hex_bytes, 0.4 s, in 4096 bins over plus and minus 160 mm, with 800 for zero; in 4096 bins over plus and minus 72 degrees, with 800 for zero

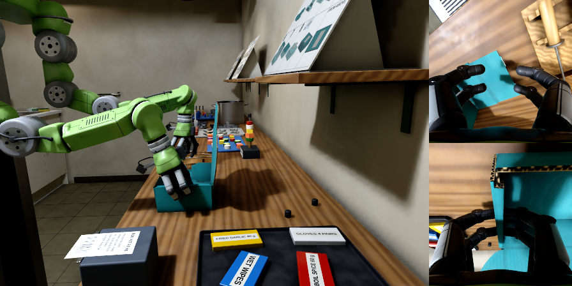R -91 313 756, 39 92 2, -3 -1 100, 5, tips 18 -11 129, 18 10 130, -18 10 130, -18 -11 130. L -137 307 1137, -7 100 -6, 47 9 88, 47, tips 18 32 131, 18 -32 131, -18 -32 131, -18 32 131. Base. Camera 361, -1 21 98, 100 3 0

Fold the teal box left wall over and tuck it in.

800800800800800800FFF8008008008008008008008008008008008007F98489EA7F37FE8009F3800800800800800800800800800800800800800800800
